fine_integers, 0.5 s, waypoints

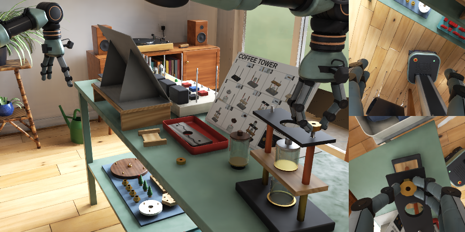R 384 -684 259, 0 0 -100, -72 69 0, 19, tips 0 -18 145, 12 18 146, -12 18 146. L 390 238 193, 0 0 -100, 0 -100 0, 126, tips 0 75 145, 12 -74 147, -12 -74 147. Base. Camera -304 -889 525, 72 60 -36, 64 -77 0
38443,-68383,25870,-12302,28886,62,1913,0,-1830,14493,1151,1770,14600,-1152,1814,14627,38957,23823,19329,-31393,3,34,12610,0,7514,14544,1151,-7408,14653,-1152,-7408,14653,0,0,0

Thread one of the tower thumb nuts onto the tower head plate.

38505,-68451,25505,-12303,28888,51,440,0,134,13642,1151,218,14010,-1152,74,13945,38944,23831,19335,-31403,3,31,12610,0,7516,14544,1151,-7410,14652,-1152,-7410,14652,4,-3,-3
